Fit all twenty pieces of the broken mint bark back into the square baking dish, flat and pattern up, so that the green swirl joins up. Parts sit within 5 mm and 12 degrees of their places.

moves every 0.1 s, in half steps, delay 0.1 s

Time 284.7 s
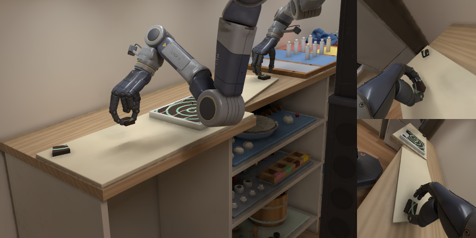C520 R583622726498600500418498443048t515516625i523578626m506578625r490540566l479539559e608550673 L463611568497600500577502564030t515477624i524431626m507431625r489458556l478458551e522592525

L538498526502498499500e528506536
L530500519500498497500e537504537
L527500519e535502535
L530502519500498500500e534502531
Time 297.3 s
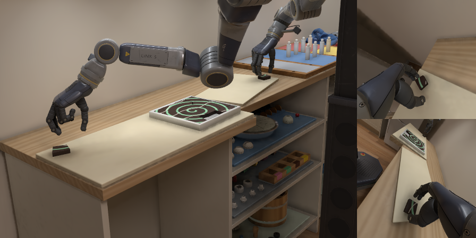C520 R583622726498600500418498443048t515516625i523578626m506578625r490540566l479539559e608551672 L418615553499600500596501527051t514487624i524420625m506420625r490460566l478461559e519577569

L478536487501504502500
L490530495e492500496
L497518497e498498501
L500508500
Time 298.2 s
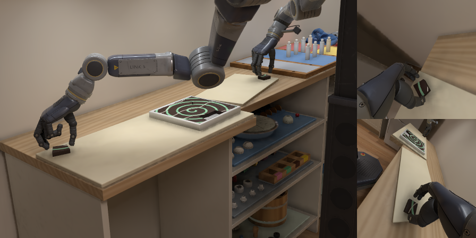C520 R583622726498600500418498443048t515516625i523578626m506578625r490540566l479539559e608551672 L413622551499600500597501524051t514487624i524420625m506420625r490460566l478461559e516577567

L504508502
L501512502
L500512500501498502500
L502510499
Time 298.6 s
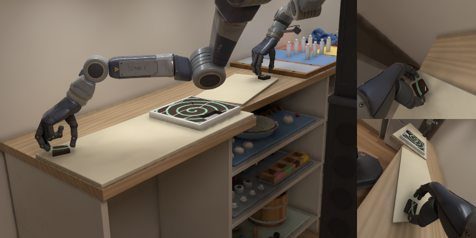C520 R583622726498600500418498443048t515516625i523578626m506578625r490540566l479539559e608551672 L414625552498600501597502525051t514487624i524420625m506420625r490460566l478461559e517578567

L502508499
L500504497
hold
hold
Lt501494500i500505500m500505500
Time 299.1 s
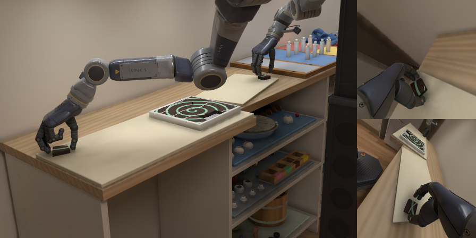C520 R583622726498600500418498443048t515516625i523578626m506578625r490540566l479539559e608551672 L414626552498600501597502525051t514487624i524420625m506420625r490460566l478461559e517578567

hold
Li500505500m500505500
Lt500496500i500505500m500505500
Lt500501500i500505500m501500500
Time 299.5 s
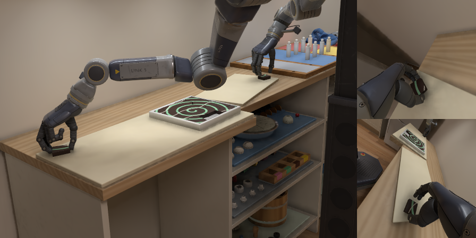C520 R583622726498600500418498443048t515516625i523578626m506578625r490540566l479539559e608551672 L414626552498600501597502525041t515482625i524426626m506425625r490460566l478461559e517578567

Lt500500499i500501500
Lt500494499i500501499m500502499
Lt501489498i499503499m499504499r500500497l501500497
Lt501490499
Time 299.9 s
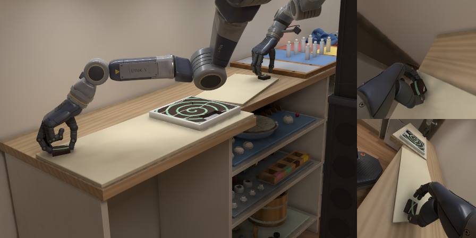C520 R583622726498600500418498443048t515516625i523578626m506578625r490540566l479539559e608551672 L414626552498600501597502525040t515481624i524427625m506426625r490460565l479461559e517578567

Lm500504499r500500497
Li500505499r500500497l501499498
Lt500493499m500505499l501499498
Lr500500497l500500498
Lr500499497l500500498
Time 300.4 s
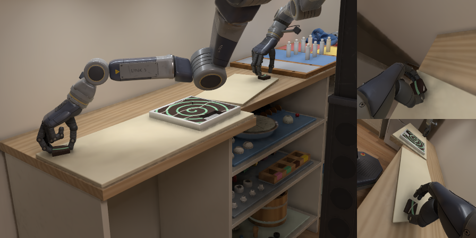C520 R583622726498600500418498443048t515516625i523578626m506578625r490540566l479539559e608551672 L414626552498600501597502525039t515481624i524427625m506426625r490460561l479460555e517578567

hold
Lt500492499i499504500m500504499r500499497l500499498
hold
L500498497
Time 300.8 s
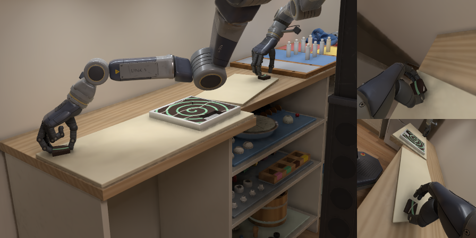C520 R583622726498600500418498443048t515516625i523578626m506578625r490540566l479539559e608551672 L414626552498600501597502525039t515481624i523427625m506426625r490459557l479460552e517578567

L500492497i500504499r500499499l500499499
L502478499
L507464502
L521458509502498499500r499499499
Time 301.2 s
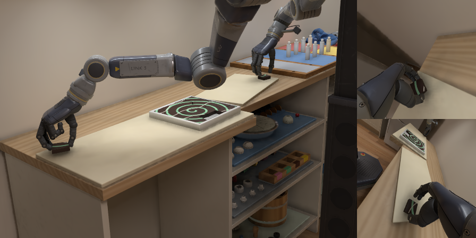C520 R583622726498600500418498443048t515516625i523578626m506578625r490540566l479539559e608551672 L414621552498600501597502525039t515481624i524428625m506426625r490458557l478459551e518578568

L538460517502496499500
L555468524500494500500
L566476528499494498500e559510508
L571484531499492498500e564510504
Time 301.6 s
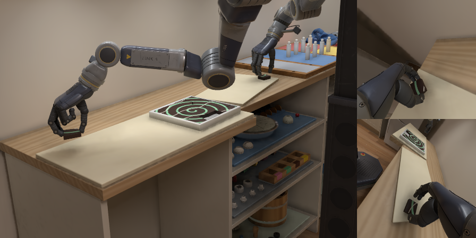C520 R583622726498600500418499443048t515516625i523578626m506578625r490540566l479539559e608551672 L425614558498600501596502529039t515481624i524428625m507426625r489458556l478459551e528579569

L575488533500492500500e566512494
L577490535502492499500
L578494533500492497500
L579496535500490497500
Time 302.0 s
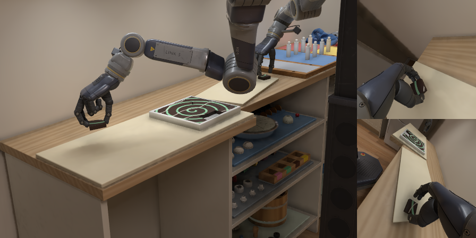C520 R583622726498600500418498443048t515516625i523578626m506578625r490540566l479539559e608551672 L442612566498600501594502534039t515481624i524428625m507426625r489458556l478459551e543583566

L584496537500490497500
L585496535499492498500e560502478
L585496535499492498500
L584496537500490497500
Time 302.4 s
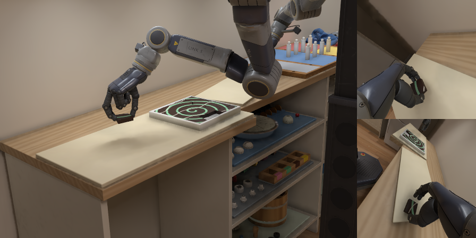C520 R583622726498600500418498443048t515516625i523578626m506578625r490540566l479539559e608551672 L460610574497600500591502541039t515481624i524428625m507426625r489458556l478459551e557584559

L582496538500490497500
L583500539500490497500
L585500538502490499500
L584502537500492500500
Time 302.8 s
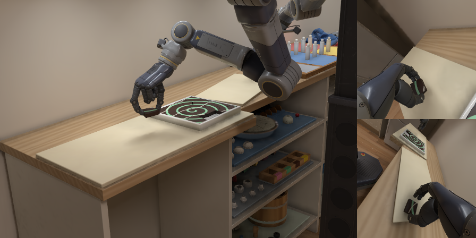C520 R583622726498600500418498443048t515516625i523578626m506578625r490540566l479539559e608551672 L479610583498600501588502548039t515481624i524428625m507426625r489458556l478459551e566583554

L582502538499492498500e540484495
L582504538500490497500e540478500
L582506538500490497500e536480499
L579506535499492498500e531482500
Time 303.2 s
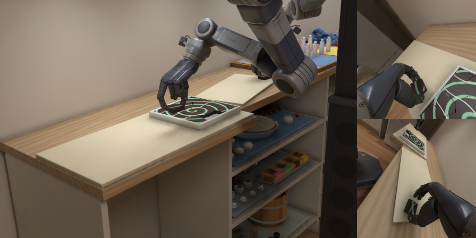C520 R583622726498600500418498443048t515516625i523578626m506578625r490540566l479539559e608550673 L497611592498600501584501554039t515481624i524428625m507426625r489458556l478459551e575580552

L575506533500492500500e530482501
L571508531502492499500
L567512530500494497500
L555520524499496498500
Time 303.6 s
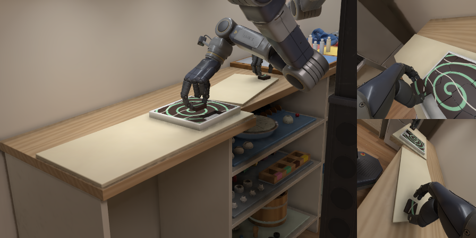C520 R583622726498600500418498443048t515516625i523578626m506578625r490540566l479539559e608550672 L513613599498600500581501558039t515481624i524428625m507426625r489458556l478459551e581576551

L537530516500496500500
L519532507
L507524502
L502512499
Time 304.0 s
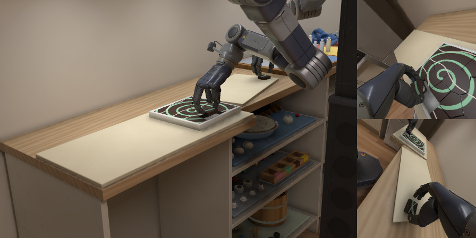C520 R583622726498600500418498443048t515516625i523578626m506578625r490540566l479539559e608550672 L518619602498600500580502560039t515481624i524428625m507426625r489458556l478459551e581576551

hold
L500500497
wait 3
L497500497
L496500498500498500500
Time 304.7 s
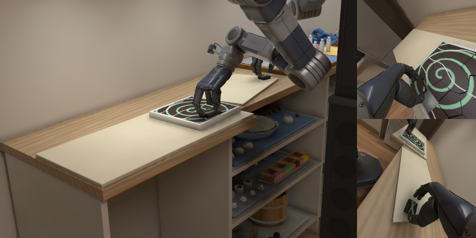C520 R583622726498600500418498443048t515516625i523578626m506578625r490540566l479539559e608550672 L518620602498600500580501560039t515481624i524428625m507426625r489458556l478459551e581577551

L497502497
L497504497
L499506498
L499506498
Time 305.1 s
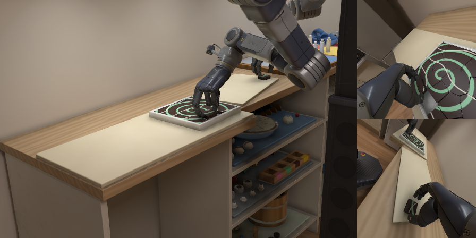C520 R583622726498600500418498443048t515516625i523578626m506578625r490540566l479539559e608550672 L517621602498600500580502560039t515481624i524428625m507426625r489458556l478459551e581577551

hold
hold
L499498496
hold
L498500494
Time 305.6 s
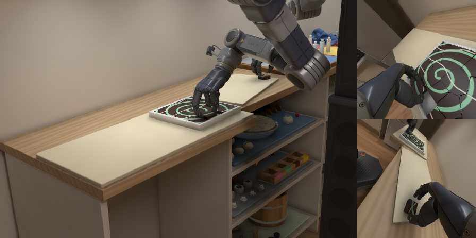C520 R583622726498600500418498443048t515516625i523578626m506578625r490540566l479539559e608550672 L517621602498600500580502560039t515481624i524428625m507426625r489458556l478459551e580577551

hold
hold
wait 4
L499498496
hold
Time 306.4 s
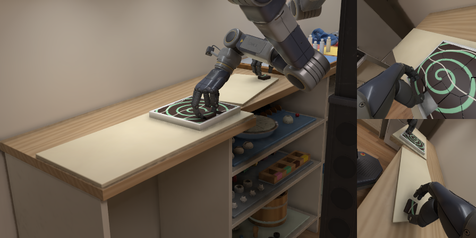C520 R583622726498600500418498443048t515516625i523578626m506578625r490540566l479539559e608550672 L517621602498600500580501560039t515481624i524428625m507426625r489458556l478459551e580577551

hold
hold
L500500497
Lt501496500i500502500m500502500
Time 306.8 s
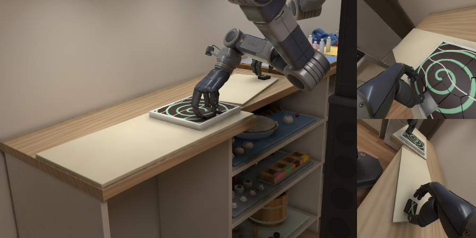C520 R583622726498600500418498443048t515516625i523578626m506578625r490540566l479539559e608550672 L517621602498600500580501560039t515481624i524428625m507426625r489458556l478459551e580577551

Lt501500500i500501500m500501500
Lt500501500i500498500m500498500
Lt500503500i500497500m500497500
Lt499503500i500496500m500496500
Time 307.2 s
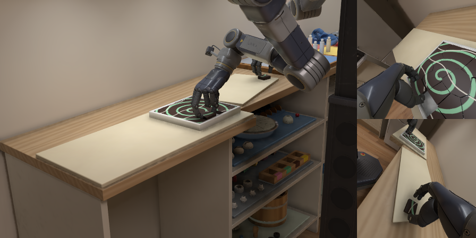C520 R583622726498600500418498443048t515516625i523578626m506578625r490540566l479539559e608550672 L517621602498600500580502560043t515483624i524426625m507425625r489458556l478459551e580577551

Lt500504500i500495500m500496500r500501502l500501502
Li500496500m500497500r501503503l500501504
Li500497500r500501506l500501503
Lr500501504l501501505
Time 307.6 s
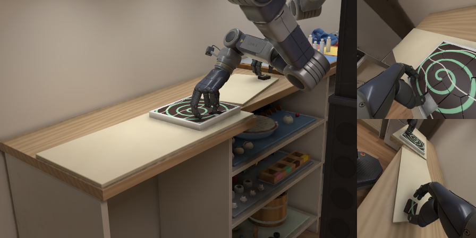C520 R583622726498600500418498443048t515516625i523578626m506578625r490540566l479539559e608550672 L517621602498600500580502560051t515486624i524421625m507421625r490460559l478460554e580577551

Lr500500503
Lr500500502l501501504
Lr500500502l500500502
Lr500500502
Lr500500502l500500501
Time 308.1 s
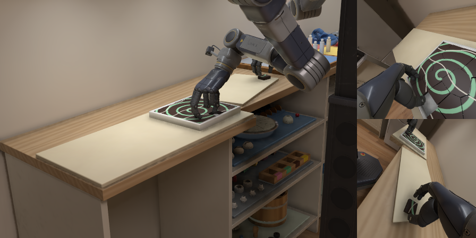C520 R583622726498600500418498443048t515516625i523578626m506578625r490540566l479539559e608550672 L517621602498600500580501560051t515487624i524420625m507420625r490460565l478461560e580577551

Lr500500502
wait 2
L500492497
L500482497
L500468497
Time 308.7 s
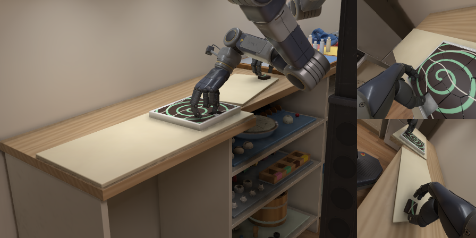C520 R583622726498600500418498443048t515516625i523578626m506578625r490540566l479539559e608550672 L517619602498600500580501560051t515487624i524420625m507420625r490460566l478461560e580577551

L499456496e510486512
L494448490500504500500e512486511
L487446485500506500500
L479448476500512500500
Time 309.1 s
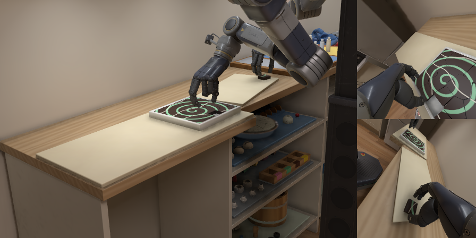C520 R583622726498600500418498443048t515516625i523578626m506578625r490540566l479539559e608550672 L515609601498600500581501558051t515487624i524420625m507420625r490460566l478461560e582575553

L469452463500518500500
L458458454500522500500
L452464446500526500500
L447468440500528500500
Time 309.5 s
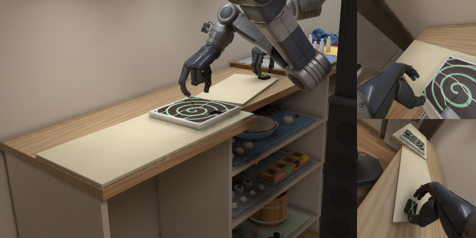C520 R583622726498600500418498443048t515516625i523578626m506578625r490540566l479539559e608550672 L507599591499600500590501544051t515487624i524420625m507420625r490460566l478461560e580578548

L443472439500530500500e476524475
L444474437500530500500
L446474436500530500500
L444478434500530500500
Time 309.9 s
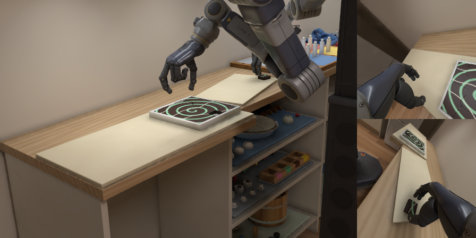C520 R583622726498600500418498443048t515516625i523578626m506578625r490540566l479539559e608550673 L494593578499600501597500522051t515487624i524420625m507420625r490460566l478461560e573584543

L444480434498532501500
L443480436500532503500
L444480437501530502500
L451482442500526500500
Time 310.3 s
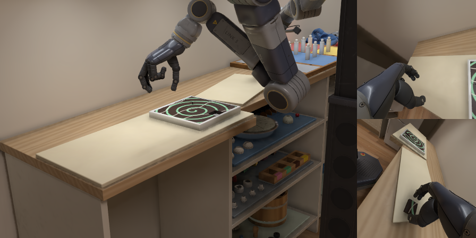C520 R583622726498600500418498443048t515516625i523578626m506578625r490540566l479539559e608550673 L482589565499600501600501499051t515487624i524420625m507420625r490460566l478461560e562589542

L456484448500524500500
L460488453500524500500e442508518
L462490456500522500500e451496547
L462490459500520500500e449486570
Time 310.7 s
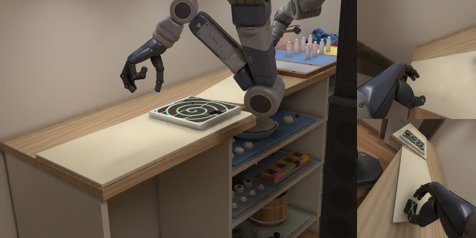C520 R583622726498600500418498443048t515516625i523578626m506578625r490540566l479539559e608550673 L472586554500600501598500481051t515487624i524420625m507420625r490460566l478461560e550590547

L466490466501516502500e451482563
L475492474500512503500e460484542
L489496483
hold
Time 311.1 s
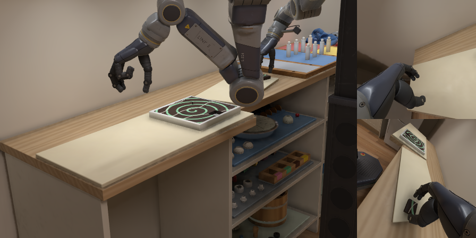C520 R583622726498600500418498443048t515516625i523578626m506578625r490540566l479539559e608550673 L467585550499600501596501471051t515487624i524420625m507420625r490460566l478461560e542588557

L500500494500500500500
hold
hold
hold
hold
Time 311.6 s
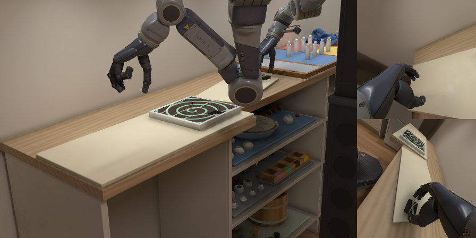C520 R583622726498600500418498443048t515516625i523578626m506578625r490540566l479539559e608550672 L467585549499600501596501471051t515487624i524420625m507420625r490460566l478461560e541588557

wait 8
L499502496
R500496494e505522493 L499508496e500506503
Re507540489 L500518497e498518504
Re506544492 L502526499e498526504
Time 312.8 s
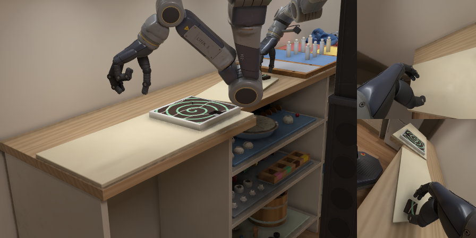C520 R583622726498600500418499443048t515516625i523578626m506578625r490540566l479539559e609555671 L467587549499600501596501471051t515487624i524420625m507420625r490460566l478461560e541589557

R500496497e503542495 L500530497e498532501
Re502542496 L500534497e498534501
Re503538497 L500534497e498532501
Re502530499 L500528497e498528501
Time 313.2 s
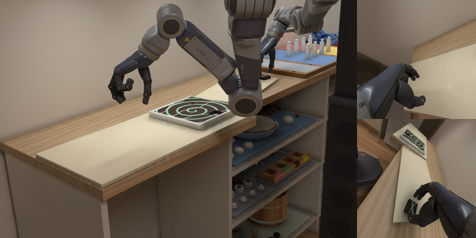C520 R583622726498600500418499443048t515516625i523578626m506578625r490540566l479539559e610565670 L467594549499600501596501471051t515487624i524420625m507420625r490460566l478461560e541597557

R500500497e500520500 L502520496e498522501
Re498510501 L502512496e500512500
L500506497
hold
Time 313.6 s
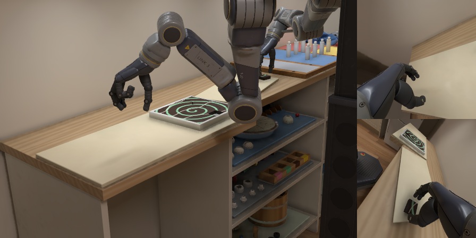C520 R583622726498600500418499443048t515516625i523578626m506578625r490540566l479539559e610568670 L467597549499600501596501471051t515487624i524420625m507420625r490460566l478461560e541600557

hold
R500502497 L500500497
R499506498
R499510498
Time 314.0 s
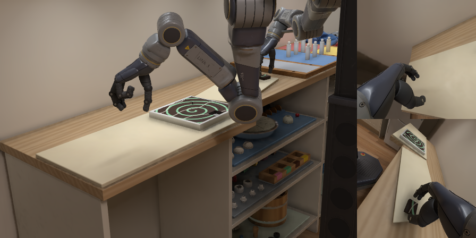C520 R583623726498600500418498443048t515516625i523578626m506578625r490540566l479539559e610568670 L467597549499600501596501471051t515487624i524420625m507420625r490460566l478461560e541600557

R499512498
R500510497
R499506496
R499504496
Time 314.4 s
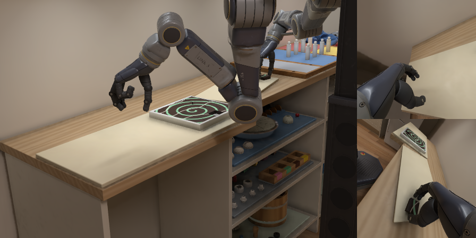C520 R582625726498600500418498443048t515516625i523578626m506578625r490540566l479539559e610567670 L467597549499600501596501471051t515487624i524420625m507420625r490460566l478461560e541600557

hold
hold
Rt500504500i500495500m500496500
Rt500505500i500494500m500495500
Rt500505500i500494500m500495500
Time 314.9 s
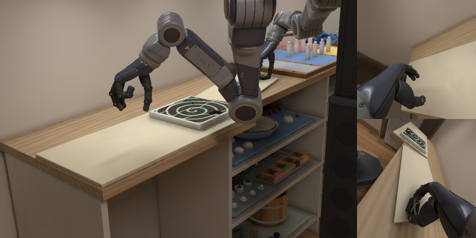C520 R582626726498600500418498443044t515517625i523576626m506576625r490540566l479539559e609567670 L467597549499600501596501471051t515487624i524420625m507420625r490460566l478461560e541600557

Rt500505500i500494500m500495500
Rt500500499i500494500m500495500
Rt500503499i500498499m500499499
Rt500508499i500497499m500499499r500501498l500500499
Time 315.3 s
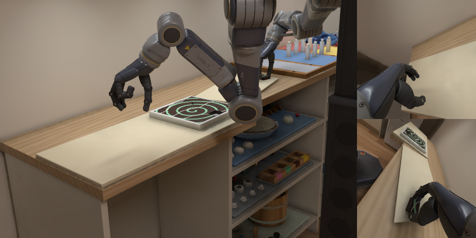C520 R582626726498600500418498443038t515518625i524570626m506571626r490540566l479539559e609567670 L467597549499600501596501471051t515487624i524420625m507420625r490460566l478461560e541600557

Rt501512498m500499499r500500497l500500497
Ri499496499m500497499r500500497
Ri499495499m500496499r500500497l501500497
Ri499494499r500500497
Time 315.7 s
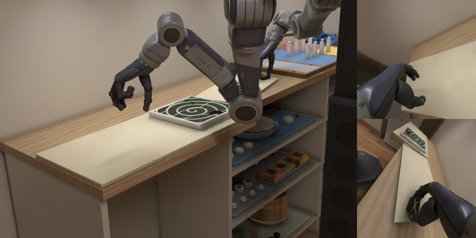C520 R582626726498600500418498443036t515521624i524572626m507573625r490540563l479539557e609567670 L467597549499600501596501471051t515487624i524420625m507420625r490460566l478461560e541600557

Rr500500497l500500498
Rr500500497l500500498
hold
Rt501509499r500501497l500501498
hold
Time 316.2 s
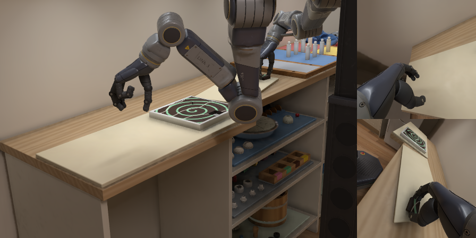C520 R582626726498600500418498443036t515521624i524571626m507572625r490540559l479540553e609567670 L467597549499600501596501471051t515487624i524420625m507420625r490460566l478461560e541600557

hold
Rr500501498l500501498
hold
R499496493
Rr499502499
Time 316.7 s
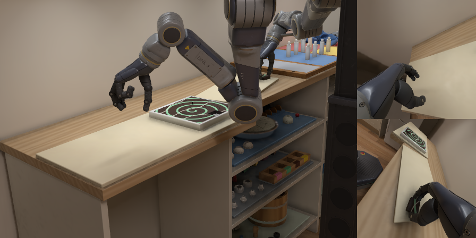C520 R582626726498600500418498443036t515521624i524571626m507572625r490541556l478541551e610568670 L467597549499600501596501471051t515487624i524420625m507420625r490460566l478461560e541600557

hold
R500498497498500501500
hold
hold
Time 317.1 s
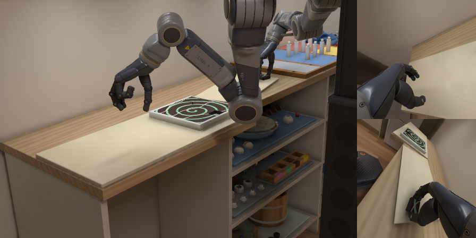C520 R582626726498600499418498443036t515521624i524571626m507572625r490543556l478541551e609567670 L467597549499600501596501471051t515487624i524420625m507420625r490460566l478461560e541600557

hold
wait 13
R499496496
R500492497
R500484497
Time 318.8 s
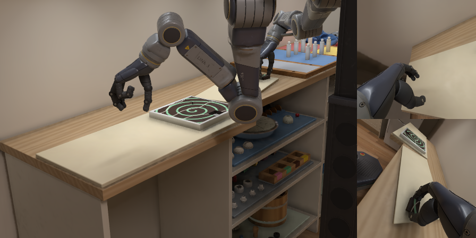C520 R582625726498600499418498443036t515521624i524571626m507572625r490543556l478541551e609567670 L467597549499600501596501471051t515487624i524420625m507420625r490460566l478461560e541600557

R499470493
R496458485
R486458468500498500500
R477462451
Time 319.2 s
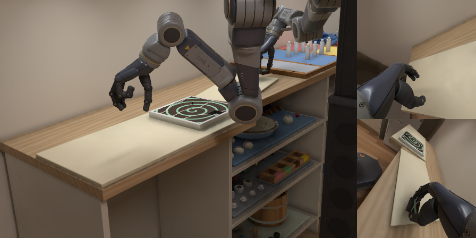C520 R581617723498600499418498443036t515521624i524571626m507572625r490543556l478541551e610572667 L467597549499600501596501471051t515487624i524420625m507420625r490460566l478461560e541600557

R472472437500498500500
R470480428500498500500e508554457
R467486421500496500500e525546458
R463488416e527538461
